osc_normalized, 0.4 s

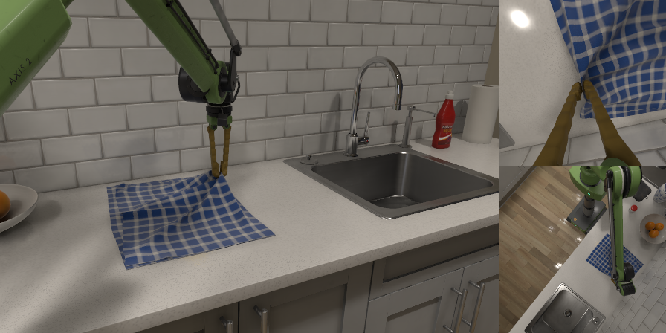R 640 708 975, 0 0 -100, -100 7 0, 2. Camera 251 -263 1352, 42 85 -33, 90 -44 1

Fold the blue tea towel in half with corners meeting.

[0.008, -0.014, -0.158, 0.000, 0.000, 0.000, 0.90]
